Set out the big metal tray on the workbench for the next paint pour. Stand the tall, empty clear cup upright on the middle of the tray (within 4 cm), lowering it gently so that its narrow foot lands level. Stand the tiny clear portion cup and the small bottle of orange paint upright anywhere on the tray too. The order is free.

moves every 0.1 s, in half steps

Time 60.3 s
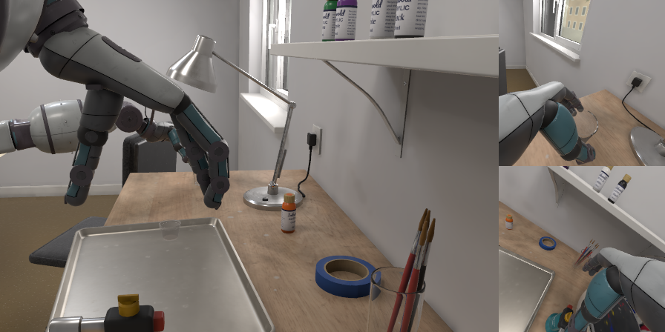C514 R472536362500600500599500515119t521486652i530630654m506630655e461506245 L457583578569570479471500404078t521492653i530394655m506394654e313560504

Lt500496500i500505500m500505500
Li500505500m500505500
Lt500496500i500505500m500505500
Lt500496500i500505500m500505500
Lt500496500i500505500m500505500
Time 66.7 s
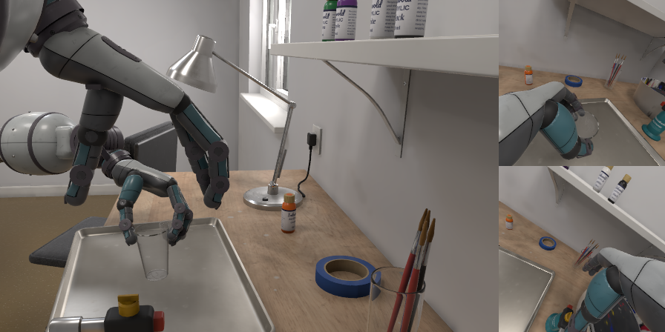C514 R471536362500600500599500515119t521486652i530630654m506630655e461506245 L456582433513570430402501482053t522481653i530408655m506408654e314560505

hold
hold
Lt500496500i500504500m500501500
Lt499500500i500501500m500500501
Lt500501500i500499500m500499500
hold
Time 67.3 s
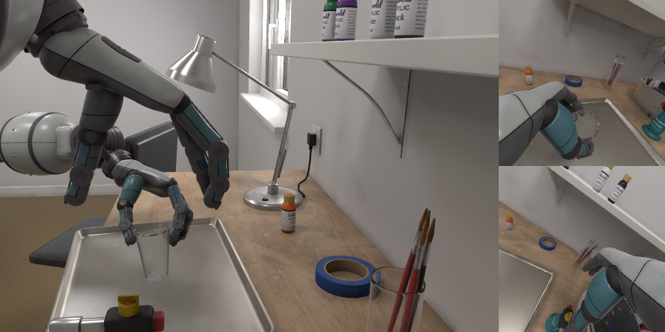C514 R471536362500600500599500515119t521486652i530630654m506630655e461506245 L456582434513570430402500482056t522483653i530406655m506407655e314560505

Lt500501500i500499500m500499500
Li500499500m500498500
Lt500505500i500495500m500494500
Lt500507500i500490500m500490500
Lt500507500i500490500m500490500
Lt500503500
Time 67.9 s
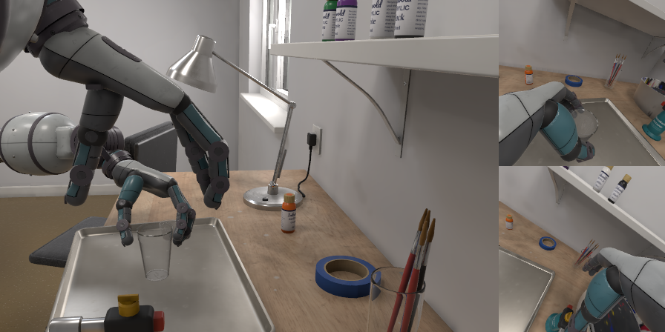C514 R471536362500600500599500515119t521486652i530630654m506630655e461506245 L456582433513570430402500482072t522490653i530396655m506397655e314560505

hold
hold
L500490500
L500472500
L505446503t500495500i499503500m500504500
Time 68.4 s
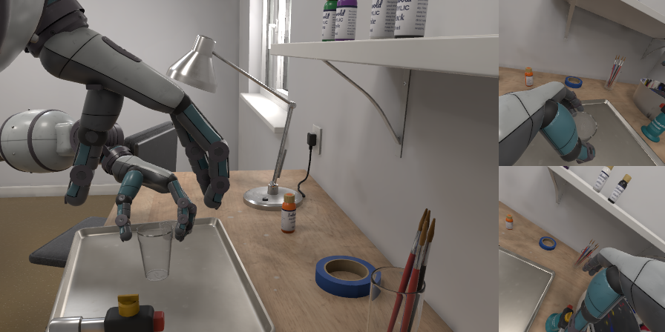C514 R472536362500600500599500515119t521486652i530630654m506630655e461506245 L456579434514570430402501482075t522490653i530394655m506395655e315560505

L511420509502498501500t500494500i499504500m500505500
L531418526503492502500i500504500
L557440548506484506500i500501500m500501500
L576468566507478507500t500494500i500503500m500502500
L584488573510474507500t499500500i500501500m500501500
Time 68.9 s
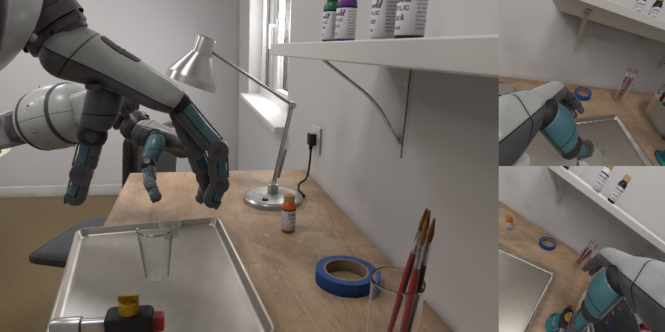C514 R471536362500600500599500515119t521486652i530630654m506630655e461506246 L468564444519573434405497470062t522482653i530399655m506400655e325556507

L585498574512470508500t499501500i500501500
L586502572513466509500
L586502572513464509500
L586504572516464508500
L586504572516464508500
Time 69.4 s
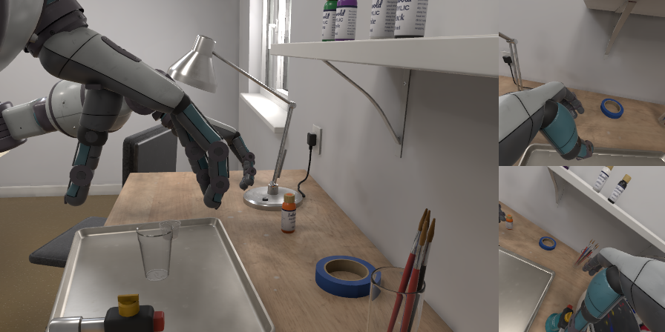C514 R471536362500600500599500515119t521486652i530630654m506630655e461506246 L491565463529582450417495444064t521484653i530399655m506400655e342548508

L586504572516464508500e583466495
L588504573515464510500e588468491
L589508572515466510500e590472488
L586512570516468508500
L579514565514468507500
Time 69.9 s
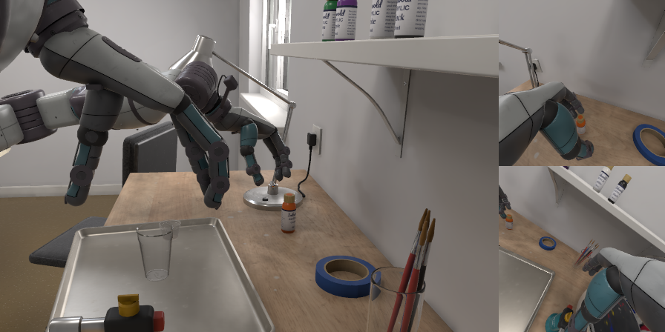C514 R472536362500600500599500515119t521486652i530630654m506630655e461506246 L513566482533589468437496423064t521484653i530399655m506400655e364540505

L564520552513470506500
L544524535513474506500
L524522518511482505500
L509514508
hold
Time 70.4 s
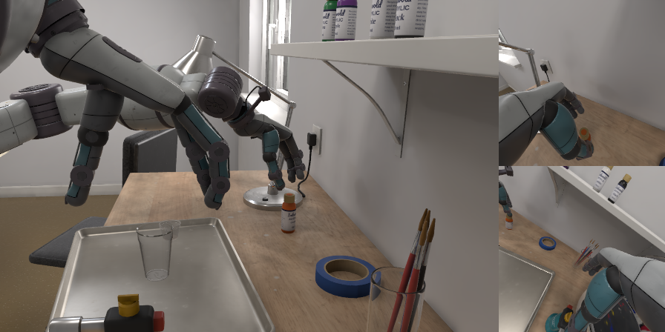C514 R472536362500600500599500515119t521486652i530630654m506630655e461506246 L521570489533592480450500414064t521484653i530399655m506400655e376536502

hold
hold
L504522501t500498500i500502500m500502500
L509546501t500495500i500505500m500506500
L506572502i500505500e502528504
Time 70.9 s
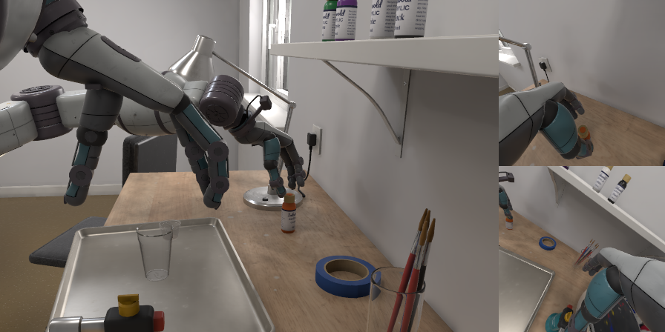C514 R471536362500600500599500515119t521486652i530630654m506630655e461506245 L522576489533592481450500414057t521481653i530403655m506404655e376536502

L502580501t500496500i500505500
L499574502t500499500i500502500
L500554500t500495499i500504499m500502499
L500528500t500498500i500501500m500501500
Li500502500m500501500
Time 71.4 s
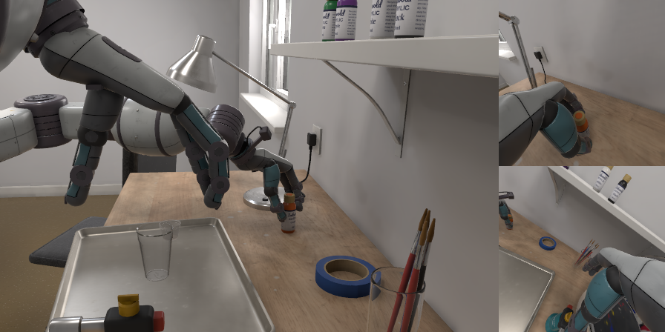C514 R472536362500600500599500515119t521486652i530630654m506630655e461506245 L522590489533592480449500414049t521477653i530408654m506407654e376541503

L500500500500498500500i500499500m500499500
hold
hold
hold
Lt500497500i500503500m500503500
Lt500495500i500504500m500505500
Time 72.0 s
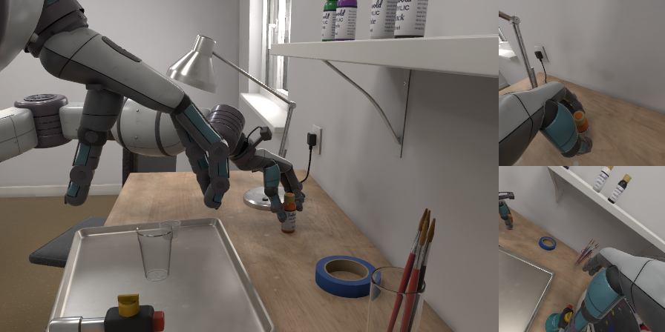C514 R471536362500600500599500515119t521486652i530630654m506630655e461506245 L522590489534592481450500413047t521476653i530408654m506408654e376541502

Li500504500
Lt500496500i500504500m500505500
Lt500496500i500504500m500505500
Li500504500m500505500
Lt500496500i500504500m500505500
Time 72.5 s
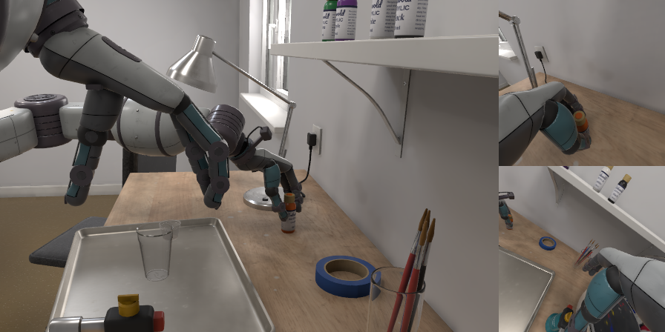C514 R471536362500600500599500515119t521486652i530630654m506630655e461506245 L522590489534592481450500413034t522470653i530415654m506416654e376541502

Lt500496500i500504500m500505500
Lt500496500i500504500m500505500
Lt500496500i500504500m500505500
Lt500501500i500504500m500499500
Li500504500m500499500
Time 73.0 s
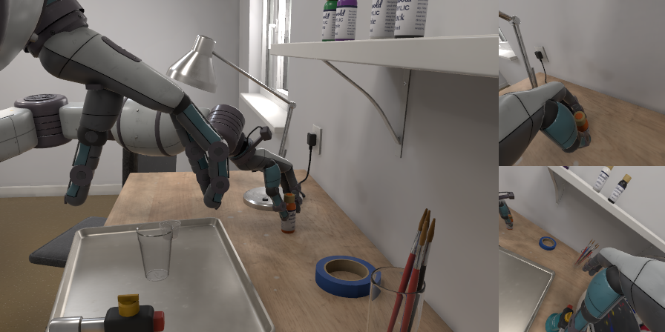C514 R471536362500600500599500515119t521486652i530630654m506630655e461506245 L522590489534592481450500413027t522468654i530420655m506420655e376541502

Lt500497500i501500500m500502500
Lt500492498i500501499m500504499
hold
Lt500493498i500503499
L500492500i500504499
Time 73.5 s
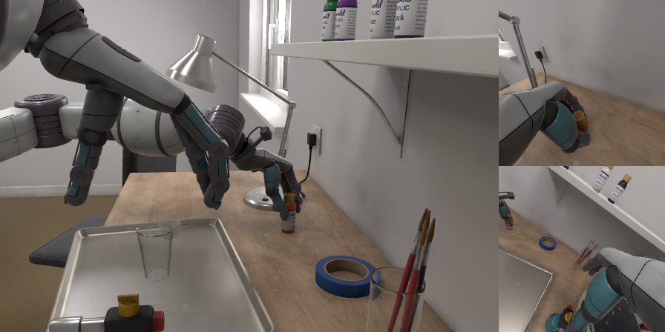C514 R471536362500600500599500515119t521486652i530630654m506630655e461506245 L522590489534592481450500413025t522465653i530420654m506421655e376541502

L500476500
L499464497t500493499m500504499
L497458493
L497468493
L498482496t500492498i500504499
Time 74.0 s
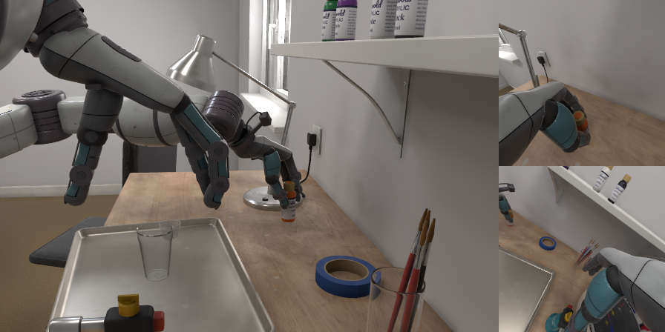C514 R471536362500600500599500515119t521486652i530630654m506630655e461506245 L521582488534592481450500413024t522465653i530421654m505421655e376539502

L500496500t500491498i500505499
hold
Lm501505498
L498498496500502500500
L492492480500506500500
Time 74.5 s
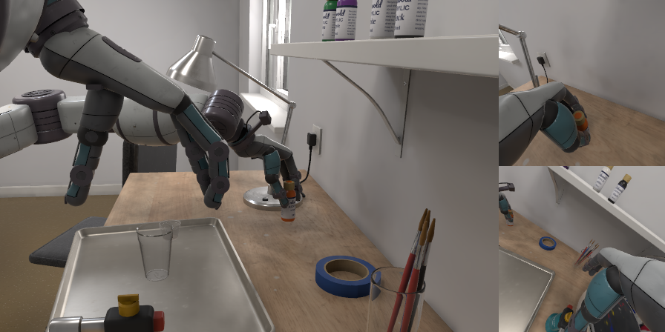C514 R472536362500600500599500515119t521486652i530630654m506630655e461506245 L521582488533592480450500414024t522465653i530421654m506421655e376539502

L485486458500510500500
L475484430500514500500e485502504
L468484408500516500500e485502504
L462490395500518500500e485502504
L461494392500520500500e489496502
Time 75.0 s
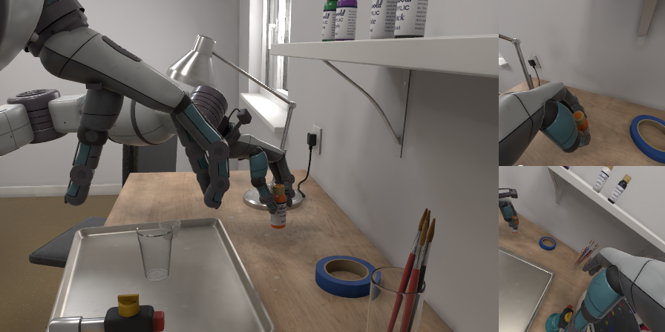C514 R472536362500600500599500515119t521486652i530630654m506630655e461506245 L513579467531592477439501421024t522465653i530421654m506421655e373539503

L460500394499520502500e491502503
L463500393497522501500
L463502393497522501500
L461500392499522502500
L460498391499522502500
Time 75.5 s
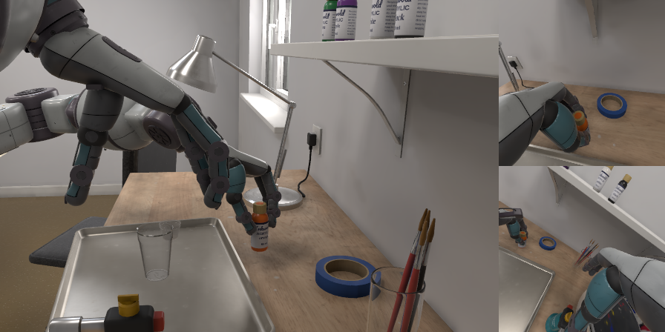C514 R471536362500600500599500515119t521486652i530630654m506630655e461506245 L503579440526592471425501433024t522465653i530421654m506421655e372538503

L461500392499524502500e516494494
L463500393499524502500e518496495
L463502393499522502500e523496494
L463502393497520501500
L464508396497518501500
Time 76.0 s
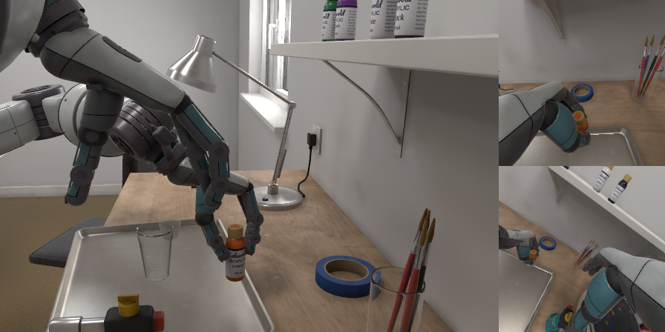C514 R472536362500600500599500515119t521486652i530630654m506630655e461506246 L493579413521592467414500448024t522465653i530421654m506421655e377536501

L468520411500518500500
L475532430500516500500
L485540458499512502500t501491498m500505498
L493540481499508502500e506516502
L499530494e502520504
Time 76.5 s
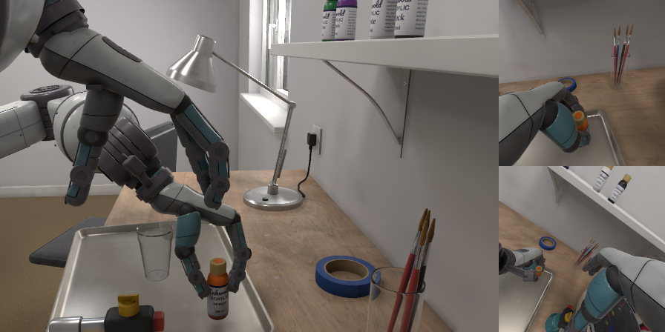C514 R472536362500600500599500515119t521486652i530630654m506630655e461506245 L488588400516592465409500458024t522465653i530421654m506421655e383536500

L500518500498502499500e499514502
L500508500
hold
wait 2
Lt500496499i500502499m500502499
Lt499500500i500500501m500500501
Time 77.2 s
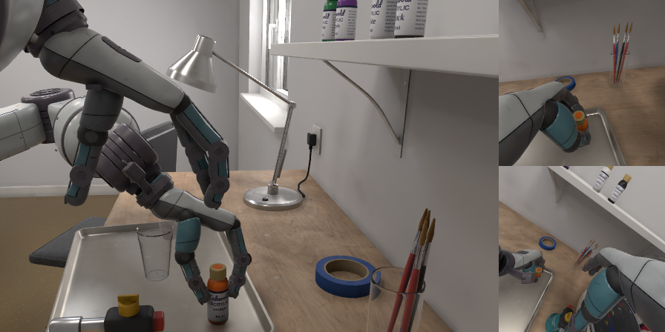C514 R471536362500600500599500515119t521486652i530630654m506630655e461506245 L488589400517592464409500458024t522466653i530421654m506421655e383538500

Lt500501500i500499500m500499500
Li500499500
Lt500501500m500499500
Li500498500m500498500
Lt500505500i500495500m500494500
